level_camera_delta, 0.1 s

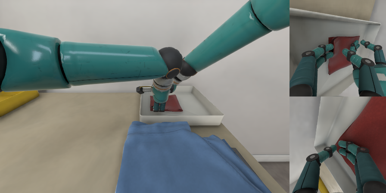R 59 258 503, -43 74 51, 47 67 -57, 4, tips 0 -11 146, 12 10 146, -12 10 147. L 56 244 386, 1 83 55, 0 -55 83, 22, tips 0 20 145, 12 -19 147, -12 -18 146. Base. Head 0 29. Camera 287, 0 48 88, 100 0 0

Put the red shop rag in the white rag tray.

R500501500500500500501t500500500i500500500m500502501 L500496491500500500502t500501500i500499500m500499500 B500500500 E500500
